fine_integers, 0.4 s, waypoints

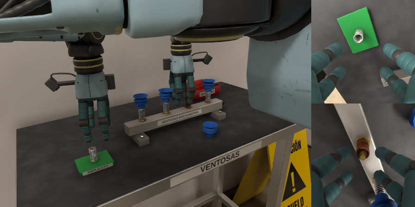R 466 -1 85, 0 0 -100, -94 34 0, 30, tips 19 -23 131, 19 23 131, -19 23 131, -19 -23 131. L 396 277 92, 0 0 -100, 94 -34 0, 50, tips 19 33 131, 19 -33 131, -19 -33 131, -19 33 131. Base. Camera -96 381 333, 83 -43 -36, -48 -88 -5
46602,-136,8532,18068,-25696,28,2988,1858,-2302,13128,1857,2306,13087,-1857,2309,13088,-1857,-2305,13088,39600,27717,9155,-25716,-18032,-62,5017,1865,3314,13113,1857,-3322,13094,-1857,-3285,13134,-1857,3281,13132,0,0,0

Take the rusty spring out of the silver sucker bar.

46647,-315,8521,18068,-25695,24,3015,1858,-2322,13132,1857,2338,13095,-1857,2340,13095,-1857,-2337,13095,39620,27463,9178,-25702,-18022,-83,5035,1865,3277,13060,1857,-3345,13079,-1857,-3216,13081,-1857,3215,13078,-6,5,0
